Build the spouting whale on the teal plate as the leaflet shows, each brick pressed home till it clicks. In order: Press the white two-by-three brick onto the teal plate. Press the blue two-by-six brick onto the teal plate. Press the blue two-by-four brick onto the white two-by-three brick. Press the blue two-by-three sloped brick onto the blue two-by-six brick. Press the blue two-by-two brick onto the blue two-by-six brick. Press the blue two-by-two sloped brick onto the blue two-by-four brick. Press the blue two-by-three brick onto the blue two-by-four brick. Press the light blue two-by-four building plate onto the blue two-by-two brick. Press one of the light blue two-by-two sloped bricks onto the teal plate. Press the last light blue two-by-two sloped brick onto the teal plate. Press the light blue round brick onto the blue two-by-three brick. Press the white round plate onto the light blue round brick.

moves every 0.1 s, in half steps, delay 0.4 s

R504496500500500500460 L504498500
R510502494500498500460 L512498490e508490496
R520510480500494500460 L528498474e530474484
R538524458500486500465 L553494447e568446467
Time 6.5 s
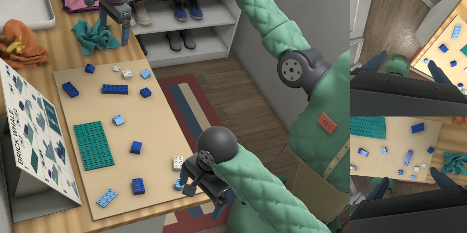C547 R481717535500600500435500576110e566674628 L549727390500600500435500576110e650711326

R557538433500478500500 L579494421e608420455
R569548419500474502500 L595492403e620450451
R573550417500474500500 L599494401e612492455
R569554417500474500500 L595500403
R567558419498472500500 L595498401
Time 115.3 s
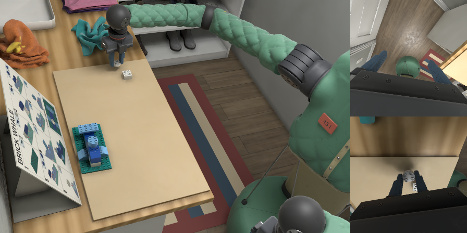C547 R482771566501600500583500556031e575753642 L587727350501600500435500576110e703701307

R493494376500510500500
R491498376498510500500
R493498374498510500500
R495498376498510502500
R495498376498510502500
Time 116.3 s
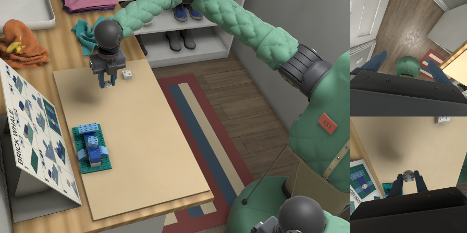C547 R478757510501600500590499543030e542706615 L587727350501600500435500576110e703701307

R491492380498510500500
R495496384498508502500e461442374
R497504410498506502500e475450398
R499512442e485460422
R498510474e491478452
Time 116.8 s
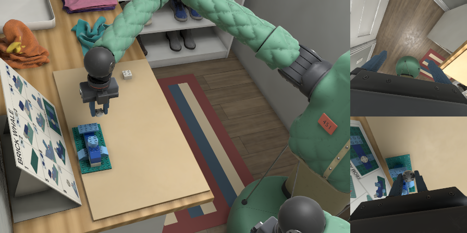C547 R475756476501600501594499535030e529686586 L587727350501600500435500576110e703701307

Re492496472
R502496502500502500500
hold
hold
R502502498
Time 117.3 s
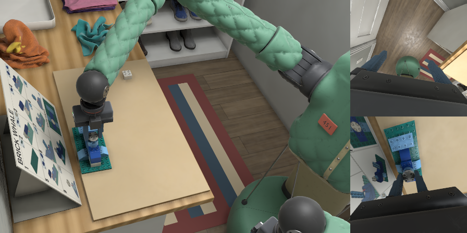C547 R473759459501600500595499531031e526678572 L587727350501600500435500576110e702700307

R502508496
R502508496
R504502496
R506500500
R508500504
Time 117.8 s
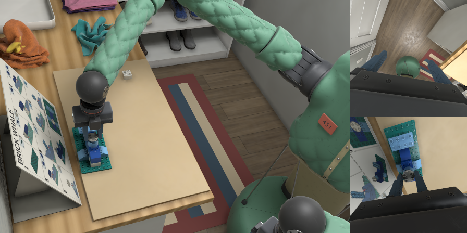C547 R473760458501600500595499531031e526678571 L588727350501600500435500576110e703700307

R502500506
R496502504
R498502498
R504504496
R506512496
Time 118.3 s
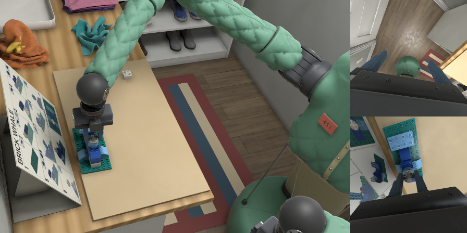C547 R474760458501600500595500531031e526678572 L587727350501600500435500576110e702700307

R506520500e494498478
R504518500e496496480
hold
hold
hold
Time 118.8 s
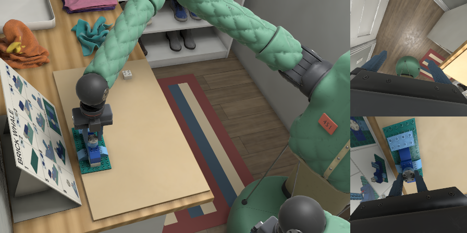C547 R473761458500600500595500531031e526677571 L587727350501600500435500576110e702700307

R504508500
R504502500500500500514
R504500500
hold
hold
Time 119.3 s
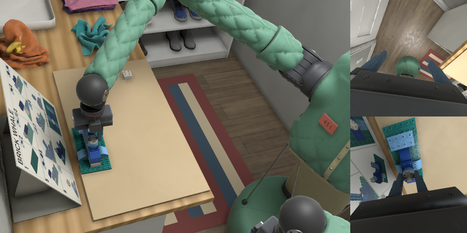C547 R473761458500600500595500531031e526676570 L587727350501600500435500576110e702701307

R504488504500500500515
R502468514
R496448530
R491446552
R489452574
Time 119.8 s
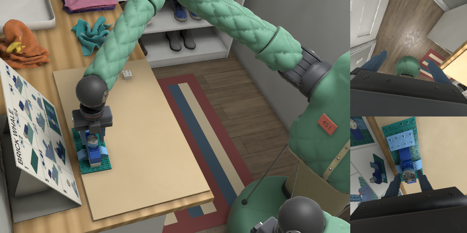C547 R473762458501600500595499531055e526676570 L587727350501600500435500576110e703700307

R487446584e517516556
R485436582e517516552
R489444562
R492462538
R498480516
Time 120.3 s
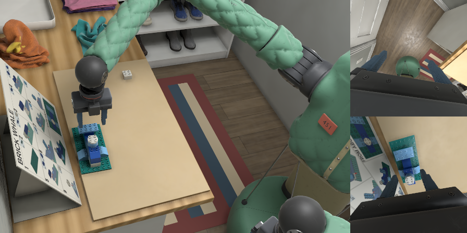C547 R471750471501600500595500531060e531677585 L587727350500600500435500576110e703700307

hold
R502496502
hold
hold
hold
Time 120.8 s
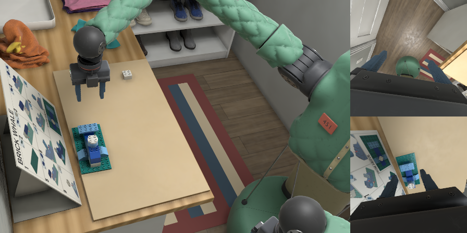C547 R468740483501600500595499531060e534679592 L588727350500600500435500576110e703701307

hold
hold
hold
hold
hold
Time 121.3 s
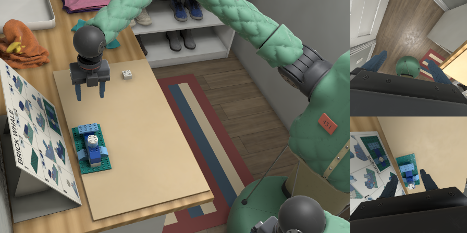C547 R468740484501600500595499531060e534678592 L587727350501600500435500576110e703700307

hold
hold
hold
hold
hold
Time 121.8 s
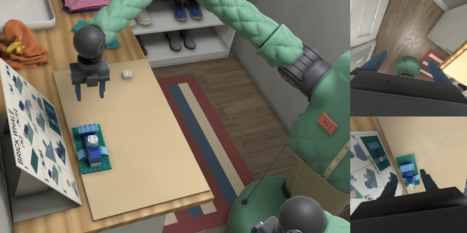C547 R468740483501600500595499531060e534678592 L587727350501600500435500576110e703700307

done
